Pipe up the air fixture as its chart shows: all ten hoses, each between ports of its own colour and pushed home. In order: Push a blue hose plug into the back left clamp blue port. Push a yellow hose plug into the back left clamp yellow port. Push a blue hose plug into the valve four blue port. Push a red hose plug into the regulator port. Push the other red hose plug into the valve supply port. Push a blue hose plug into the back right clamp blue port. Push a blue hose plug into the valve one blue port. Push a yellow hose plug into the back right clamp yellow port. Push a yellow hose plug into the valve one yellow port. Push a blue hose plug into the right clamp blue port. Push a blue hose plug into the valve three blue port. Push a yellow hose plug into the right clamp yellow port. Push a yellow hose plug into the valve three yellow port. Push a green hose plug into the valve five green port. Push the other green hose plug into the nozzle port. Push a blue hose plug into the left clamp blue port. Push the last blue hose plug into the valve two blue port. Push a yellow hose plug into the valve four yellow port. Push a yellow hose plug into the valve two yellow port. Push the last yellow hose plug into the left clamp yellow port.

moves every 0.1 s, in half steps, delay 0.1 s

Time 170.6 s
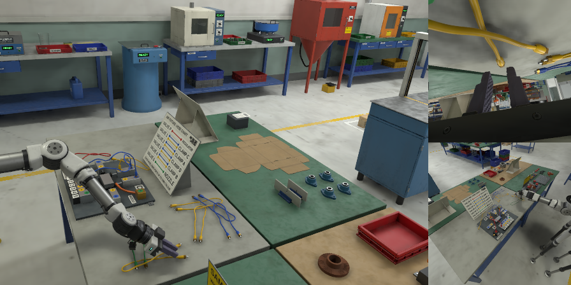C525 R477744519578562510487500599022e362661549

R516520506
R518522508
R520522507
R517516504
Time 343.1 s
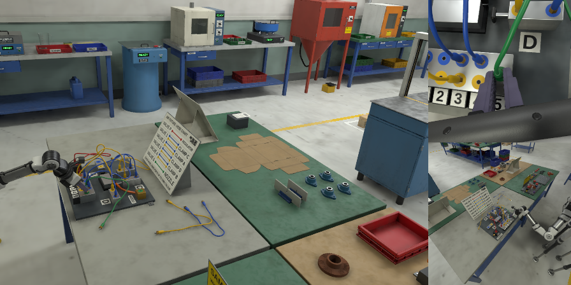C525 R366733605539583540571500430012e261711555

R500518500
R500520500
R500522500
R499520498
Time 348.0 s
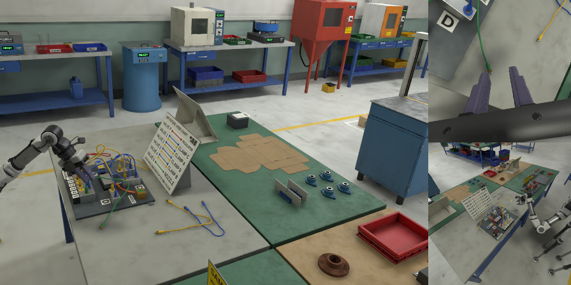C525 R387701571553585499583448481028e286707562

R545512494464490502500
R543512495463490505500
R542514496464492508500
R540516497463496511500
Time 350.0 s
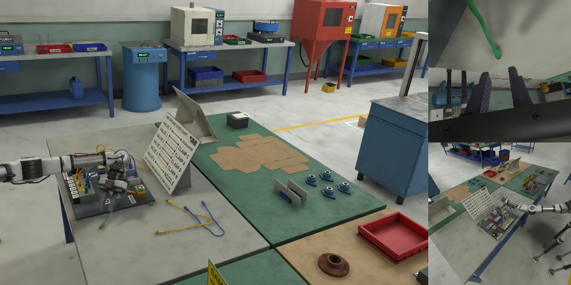C525 R396741568484573433597500477029e331685559

R496528484
R500510494502500499500
R500502500
hold
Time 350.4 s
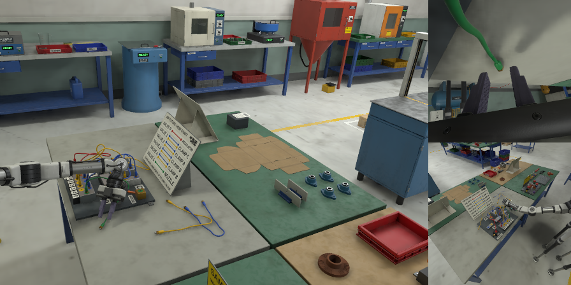C525 R396744567484573434597500477031e329688560

hold
R500500500500500500503
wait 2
R498504496500500500491
R498508490
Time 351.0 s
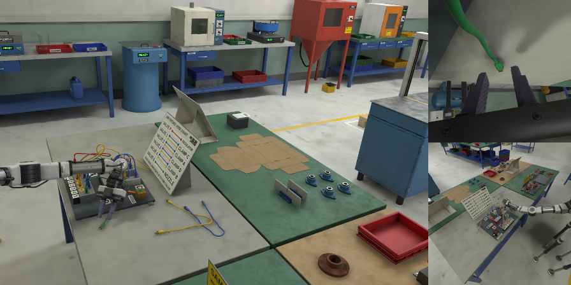C525 R396744566484573434597500477034e328688560

R496514484500498500500
R497518482
R496520480500498500500
R496520480
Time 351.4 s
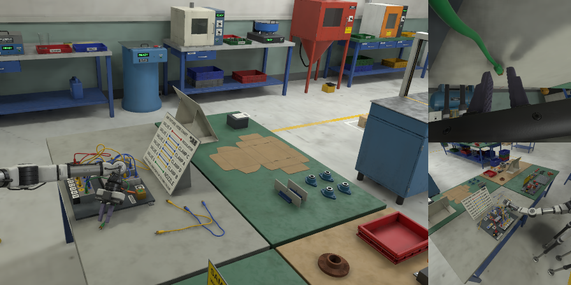C525 R395747563485573434598500478022e325692560

R496516484
R497510488
R500506494
hold
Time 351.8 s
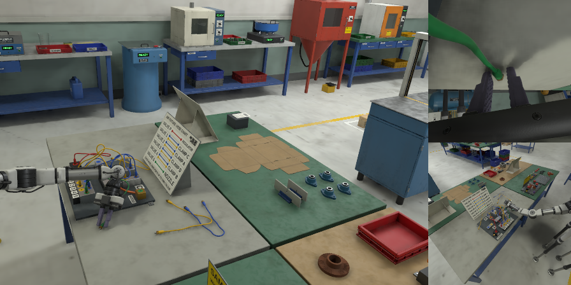C525 R395749560485573434598500478022e323694560

R500502500500500500478
hold
hold
hold
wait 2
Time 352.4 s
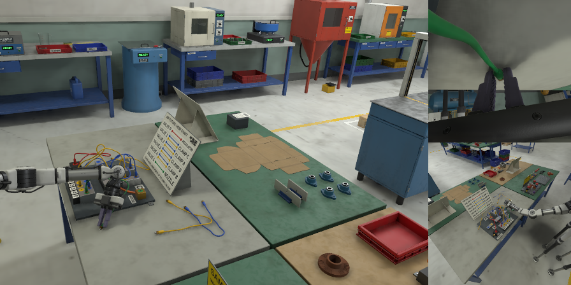C525 R395749560485573434598500478013e323694560

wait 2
R499478498
R501452497500498500500e488474518
R508420499502494499500e483456527
R513404501504490498500e482442529
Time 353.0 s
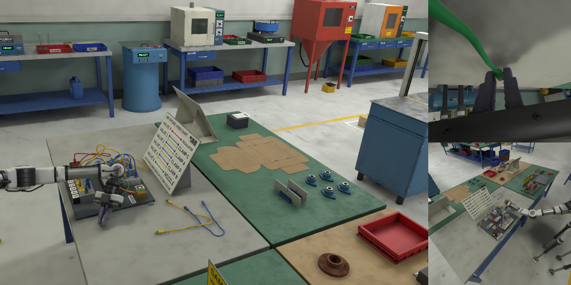C525 R395741560486574434598500480013e321690563

R522396500505486491500e474442530
R527400502508486484500e468450528
R531412507512486476500e467464525
R532424510515490472500
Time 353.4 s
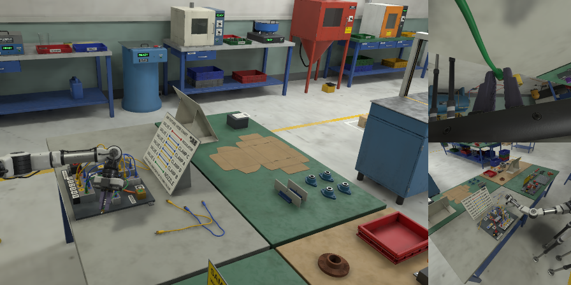C525 R400721561500579438599491489013e315679568

R532436510517492469500
R534446510519492468500
R534456510520492470500
R536464513522492469500
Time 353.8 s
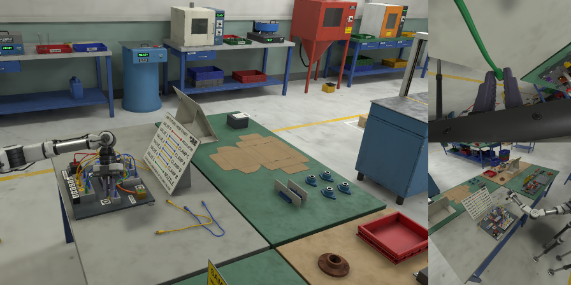C525 R407710563520584450596472492013e309676571

R537474515522490469500
R535478516523488471500
R530480516524488475500
R527482517528488478500
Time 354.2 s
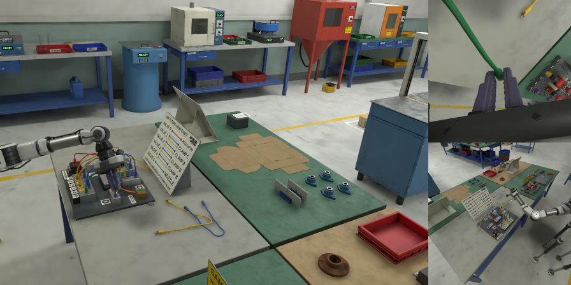C525 R413705566538585464590457493013e304676572

R526482520531488481500
R524484521532488484500
R524486522534488488500
R524490522534486493500
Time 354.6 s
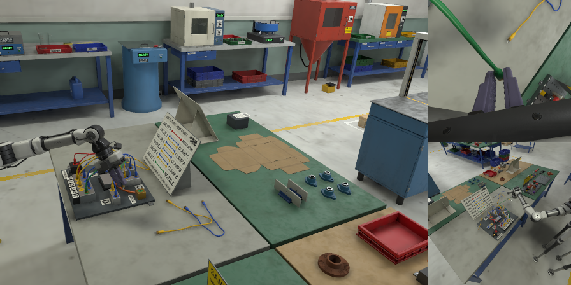C525 R418702570551585486585448489013e302674573

R521494524533486497500
R518496523533484501500
R519496525533482506500
R519496525532480509500
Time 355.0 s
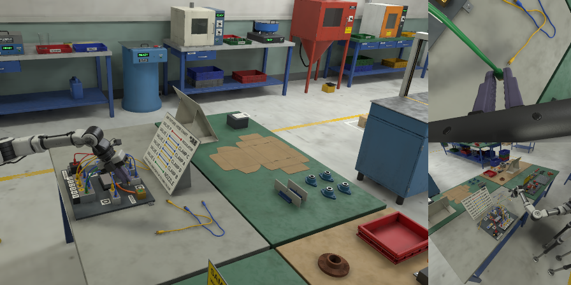C525 R423700575551585515586451486013e305668573

R514502529530478509500e538460493
R510506530527476508500
R506510536526474506500
R505514539526474506500
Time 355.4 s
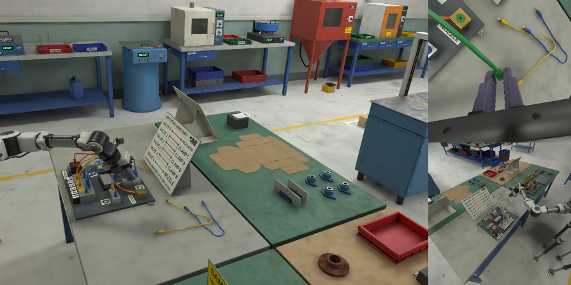C525 R425701580543583536590458491013e313662571

R503518544529474507500
R502520547527474508500
R500526552526474511500e545490483
R496530554524476516500
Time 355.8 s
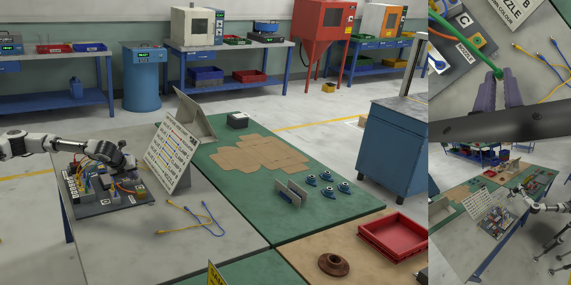C525 R426705590530576557593464500013e321660569

R498534557521480524500
R500538563516484528500
R502546573511492532500
R501556580506498534500e557518461
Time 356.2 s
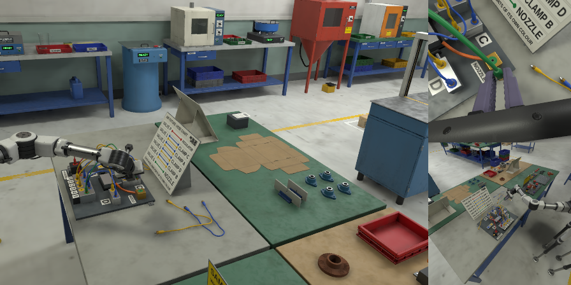C525 R426713604506571570598482509013e332662563

R500570574502502532500e555528460
R500580558501504523500e549538462
R500576532499504513500
R502556510
